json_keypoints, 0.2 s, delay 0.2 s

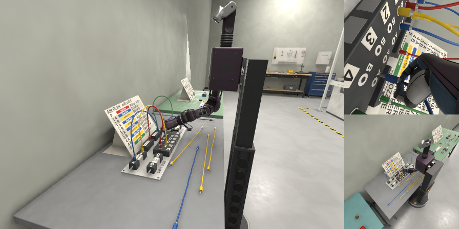R 382 46 86, 74 -39 -55, 47 88 1, 0, tips 14 31 90, 16 45 92, 6 38 53, -8 37 47, -19 35 43. Base. Camera 27 1043 541, 27 -91 -31, -95 -30 2
{"arm": {"points": [293.4, 92.0, 152.1, 377.4, 36.9, 85.7, 386.7, 54.6, 85.8], "thumb": [14.2, 30.9, 90.2], "index": [15.6, 45.3, 91.7], "middle": [5.7, 38.2, 52.6], "ring": [-8.5, 36.6, 47.1], "little": [-18.7, 35.4, 42.9]}, "base": [0.0, 0.0, 0.000]}

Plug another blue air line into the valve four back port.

{"arm": {"points": [292.7, 90.8, 150.0, 375.9, 35.3, 83.0, 385.2, 53.0, 82.9], "thumb": [19.2, 54.7, 73.3], "index": [21.6, 23.2, 72.8], "middle": [5.7, 38.2, 52.7], "little": [-18.4, 35.4, 43.0]}, "base": [-0.1, 0.1, 0.000]}
